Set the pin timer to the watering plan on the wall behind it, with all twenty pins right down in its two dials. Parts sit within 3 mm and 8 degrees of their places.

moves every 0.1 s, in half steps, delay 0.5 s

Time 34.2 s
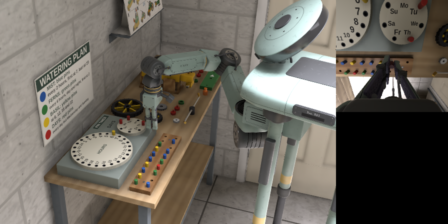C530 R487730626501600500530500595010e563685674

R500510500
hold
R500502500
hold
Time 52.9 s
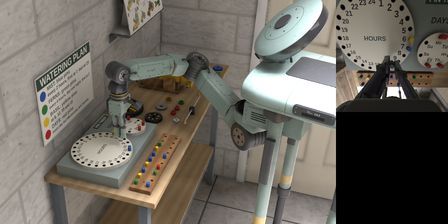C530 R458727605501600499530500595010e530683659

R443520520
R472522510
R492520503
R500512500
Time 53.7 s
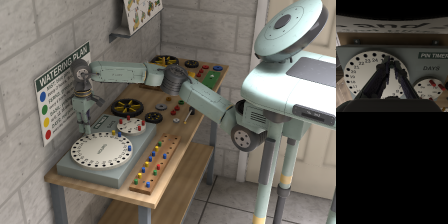C530 R425732616501600500530500595010e509689641

R501504498
R501508498
R500514500
R500516503
R502518501
R500518500
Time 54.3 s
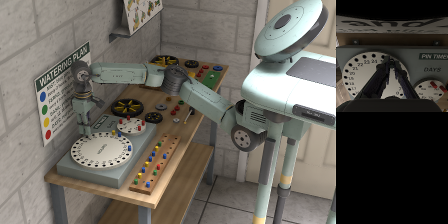C530 R425733616500600500530500595010e509690641

R498510499
hold
R500500500
hold
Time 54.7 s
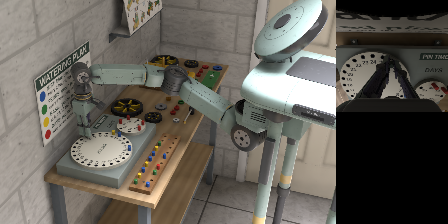C530 R425735616500600500530500595010e509691642

R500500500500500500510
R500500500500500500507
hold
hold
R500498500500500500505
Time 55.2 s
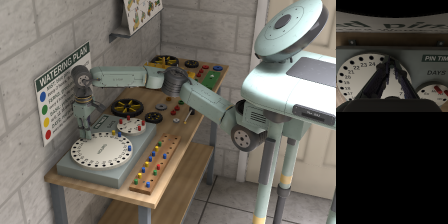C530 R425738616500600500530500595010e509692643

R500482500
R503464500
R513446498
R528440498
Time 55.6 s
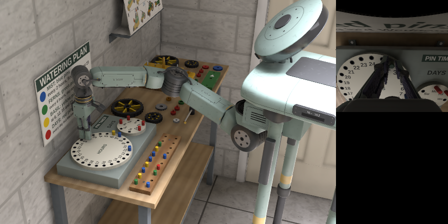C530 R425738616500600500530500595017e510692643

R558460497
R588488497
R600506497
R602510496
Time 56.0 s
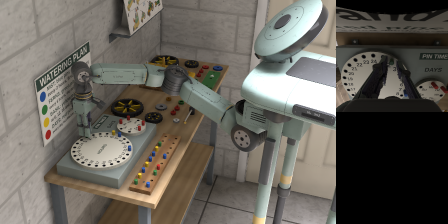C530 R425732616500600500530500595022e510691642

R603510494
R605510495
R605510495
R603512494
